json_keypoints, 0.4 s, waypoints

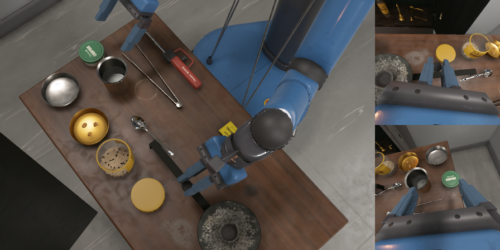R 572 -75 122, 71 -2 -70, -2 -100 0, 94. L 668 314 106, 73 -18 -66, -24 -97 1, 22. Camera 797 456 985, -23 -26 -94, -77 63 1
{"right": {"points": [487.4, -73.0, 207.0, 573.8, -18.0, 122.3, 571.2, -132.0, 122.4]}, "left": {"points": [580.6, 335.6, 185.5, 662.8, 293.3, 106.2, 672.6, 333.8, 105.7]}}

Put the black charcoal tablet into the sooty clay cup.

{"right": {"points": [487.6, -73.1, 206.9, 574.0, -18.2, 122.2, 571.4, -132.2, 122.4]}, "left": {"points": [570.6, 413.8, 184.0, 660.3, 395.6, 104.4, 660.3, 431.3, 104.3]}}
